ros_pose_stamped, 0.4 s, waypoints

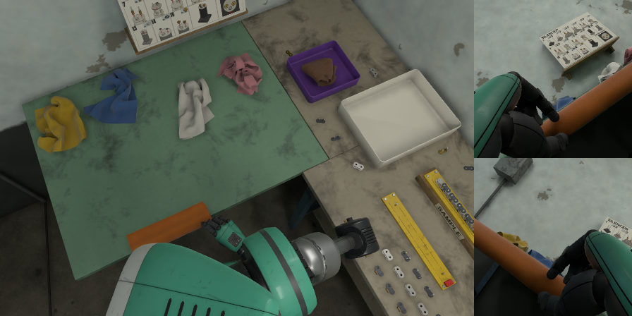R 285 -118 813, 75 39 -53, 47 24 85, 8, tips 15 30 124, 15 63 125, 6 44 74, -10 40 66, -21 39 59. L 285 98 816, 75 -39 -53, -47 24 -85, 7, tips 15 -31 124, 15 -62 125, 6 -44 75, -10 -41 66, -21 -40 59. Base. Camera -5 -93 2042, 35 -17 -92, -45 -89 0
right_pose: {position: {x: 0.2849, y: -0.1185, z: 0.8131}, orientation: {x: 0.454, y: 0.747, z: 0.415, w: 0.253}}
right_gripper: {position: 0.0083}
right_thumb: {thumb_x: 0.0148, thumb_y: 0.0300, thumb_z: 0.1241}
right_index: {index_x: 0.0155, index_y: 0.0632, index_z: 0.1254}
right_middle: {middle_x: 0.0063, middle_y: 0.0435, middle_z: 0.0744}
right_ring: {ring_x: -0.0099, ring_y: 0.0400, ring_z: 0.0659}
right_little: {little_x: -0.0215, little_y: 0.0394, little_z: 0.0593}
left_pose: {position: {x: 0.2853, y: 0.0978, z: 0.8162}, orientation: {x: -0.455, y: 0.747, z: -0.415, w: 0.253}}
left_gripper: {position: 0.0073}
left_thumb: {thumb_x: 0.0151, thumb_y: -0.0309, thumb_z: 0.1245}
left_index: {index_x: 0.0155, index_y: -0.0623, index_z: 0.1251}
left_middle: {middle_x: 0.0063, middle_y: -0.0440, middle_z: 0.0746}
left_ring: {ring_x: -0.0103, ring_y: -0.0409, ring_z: 0.0657}
left_little: {little_x: -0.0211, little_y: -0.0397, little_z: 0.0589}
base: {forward: 0.0000, left: 0.0000, turn_left: 0.000}

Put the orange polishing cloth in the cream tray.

right_pose: {position: {x: 0.2870, y: -0.1182, z: 0.8121}, orientation: {x: 0.454, y: 0.747, z: 0.415, w: 0.253}}
right_gripper: {position: 0.0203}
right_thumb: {thumb_x: 0.0148, thumb_y: 0.0205, thumb_z: 0.1241}
right_index: {index_x: 0.0148, index_y: 0.0731, index_z: 0.1254}
right_middle: {middle_x: 0.0062, middle_y: 0.0432, middle_z: 0.0748}
right_ring: {ring_x: -0.0099, ring_y: 0.0400, ring_z: 0.0664}
right_little: {little_x: -0.0213, little_y: 0.0394, little_z: 0.0593}
left_pose: {position: {x: 0.2879, y: 0.0974, z: 0.8151}, orientation: {x: -0.453, y: 0.748, z: -0.416, w: 0.252}}
left_gripper: {position: 0.0195}
left_thumb: {thumb_x: 0.0148, thumb_y: -0.0209, thumb_z: 0.1245}
left_index: {index_x: 0.0151, index_y: -0.0719, index_z: 0.1251}
left_middle: {middle_x: 0.0063, middle_y: -0.0440, middle_z: 0.0745}
left_ring: {ring_x: -0.0103, ring_y: -0.0399, ring_z: 0.0661}
left_little: {little_x: -0.0211, little_y: -0.0387, little_z: 0.0599}
base: {forward: -0.0002, left: 0.0002, turn_left: 0.001}
